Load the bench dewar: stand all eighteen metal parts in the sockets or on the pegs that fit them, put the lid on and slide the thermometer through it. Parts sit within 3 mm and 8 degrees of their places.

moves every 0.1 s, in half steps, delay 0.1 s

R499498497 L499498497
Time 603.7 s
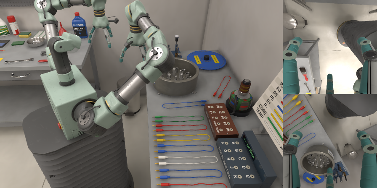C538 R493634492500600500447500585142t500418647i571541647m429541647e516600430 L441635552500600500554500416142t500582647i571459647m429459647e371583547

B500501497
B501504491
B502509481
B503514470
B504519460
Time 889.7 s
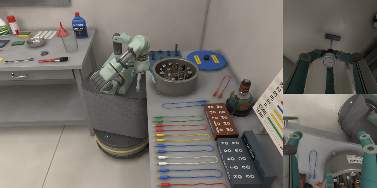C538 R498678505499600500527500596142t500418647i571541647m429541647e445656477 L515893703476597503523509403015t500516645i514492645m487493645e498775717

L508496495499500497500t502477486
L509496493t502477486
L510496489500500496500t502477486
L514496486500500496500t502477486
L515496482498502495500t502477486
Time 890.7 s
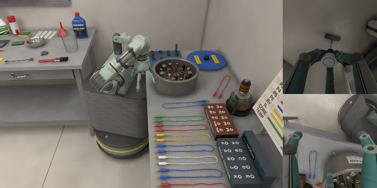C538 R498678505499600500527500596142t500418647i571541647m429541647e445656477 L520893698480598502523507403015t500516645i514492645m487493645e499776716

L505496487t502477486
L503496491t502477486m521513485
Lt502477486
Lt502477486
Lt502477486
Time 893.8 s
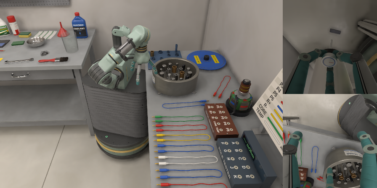C538 R498666505499600500527500596142t500418647i571541647m429541647e445644478 L526864703482598502523506403015t500516645i514492645m487493645e501752725

L534362553500490500500t502477486
L534360553502484501500t502477486
L532356552502476501500t502477486
L530358552502470501500t502477486
L528358551502466501500t502477486
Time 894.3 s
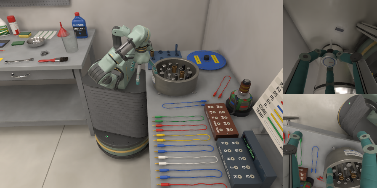C538 R498666505499600500527500596142t500418647i571541647m429541647e445644478 L532837714482598501532507405015t500516645i514492645m487493645e503728734

L528358546502462501500t502477486
L526354544504460501500t502477486
L527350542504456500500t502477486
L525348541504456500500t502477486
L523348541504452500500t502477486
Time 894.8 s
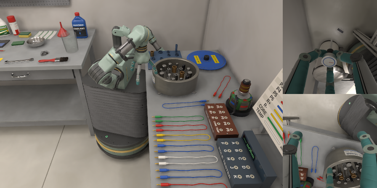C538 R498666505499600500527500596142t500418647i571541647m429541647e445644478 L538808723482598499556509417015t500516645i514492645m487493645e504700737

L523352541504452501500t502477486
L522356538504450501500t502477486
L522358534504452501500t502477486m521513486
L519360528504450500500t502477486
L515362523504450500500t502477486
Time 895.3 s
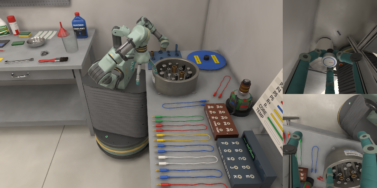C538 R498666505499600500527500596142t500418647i571541647m429541647e445644478 L543780731483598496580511441015t500516645i514492645m487493645e500678734

L512366519504450500500t502477486
L508368514504452501500t502477486
L508370507504452501500t502477486
L506370500504452500500t502477486
L506370496504450500500t502477486
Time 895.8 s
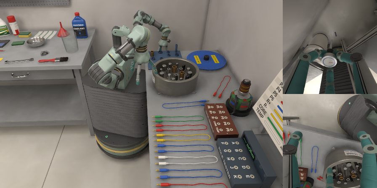C538 R498666505499600500527500596142t500418647i571541647m429541647e445644478 L545754734485599493595513471015t500516645i514492645m487493645e495662729

L505368493504450500500t502477486
L503368492504450501500t502477486
L501368492504450501500t502477486
L502368490504452501500t502477486
L500368487504452500500t502477486e483448460
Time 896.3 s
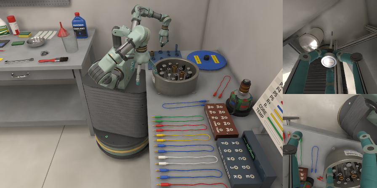C538 R498666505499600500527500596142t500418647i571541647m429541647e445644478 L546731733487599491599513502015t500516645i514492645m487493645e490648721

L502368484504452500500t502477486e478464473
L503370480504450500500t502477486e475480487
L503370474504450500500t502477486e481488493
L504368467504450500500t502477486e488490491
L507370453504450501500t502477486e498488489
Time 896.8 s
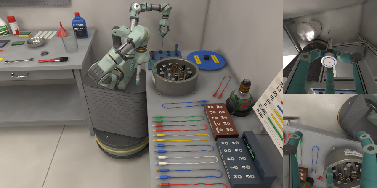C538 R498666505499600500527500596142t500418647i571541647m429541647e445644477 L548703729491599491592512538015t500516645i514492645m487493645e486641715

L511372440504450501500t502477486e507486486
L515378425504450501500t502477486e518484481
L519384413504452500500t502477486e524476470
L521390401503452499500t502477486e529468457
L525394392503454499500t502477486e535462445
